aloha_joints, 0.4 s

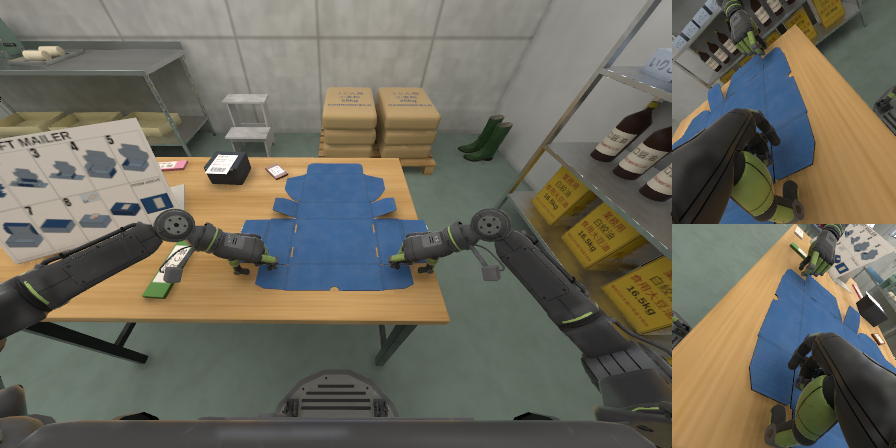R joints 23 47 -25 107 89 -78 -53, 397 -188 13, 1 12 -99, 10 99 12, 30, tips 16 16 107, 16 78 108, 6 44 74, -10 40 66, -22 39 60. L joints 47 64 -62 107 107 -56 -60, 393 200 12, 1 -13 -99, -9 99 -13, 29, tips 16 -16 107, 16 -78 108, 6 -44 74, -10 -40 66, -22 -39 60. Torso joints 352. Base. Head 0 49. Camera 99 0 538, 66 0 -75, 0 -100 0
[0.814, 1.122, -1.080, 1.860, 1.875, -0.974, -1.040, 0.31, 0.016, -0.016, 0.107, 0.016, -0.078, 0.108, 0.006, -0.044, 0.074, -0.010, -0.040, 0.066, -0.022, -0.039, 0.060, 0.402, 0.827, -0.438, 1.867, 1.548, -1.353, -0.931, 0.31, 0.016, 0.016, 0.107, 0.016, 0.078, 0.108, 0.006, 0.044, 0.074, -0.010, 0.040, 0.066, -0.022, 0.039, 0.060, 0.352, 0.000, 0.000, 0.000, 0.000, 0.851]

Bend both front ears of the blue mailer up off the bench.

[0.802, 1.083, -1.096, 1.856, 1.829, -0.947, -1.014, 0.30, 0.017, -0.017, 0.107, 0.016, -0.078, 0.108, 0.006, -0.044, 0.074, -0.010, -0.040, 0.066, -0.021, -0.039, 0.060, 0.397, 0.792, -0.469, 1.862, 1.504, -1.329, -0.923, 0.31, 0.017, 0.017, 0.107, 0.016, 0.078, 0.108, 0.006, 0.044, 0.074, -0.010, 0.040, 0.066, -0.021, 0.039, 0.060, 0.352, 0.000, 0.000, 0.000, 0.001, 0.851]
